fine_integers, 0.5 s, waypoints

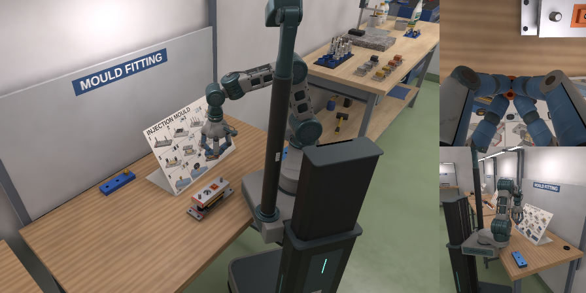R 256 269 1002, 1 0 -100, 21 98 0, 11, tips 0 -16 156, 12 0 157, 0 14 156, -19 0 157. Base. Camera -793 530 1819, 78 -21 -59, -26 -97 -1
25606,26915,100192,3296,31184,16,1138,0,-1589,15580,1187,0,15699,0,1448,15550,-1934,0,15723,0,0,0

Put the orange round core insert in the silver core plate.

13395,33283,98668,3303,31285,-102,0,0,-689,15127,-561,0,14652,0,-27,14718,21,0,14676,1,1,0
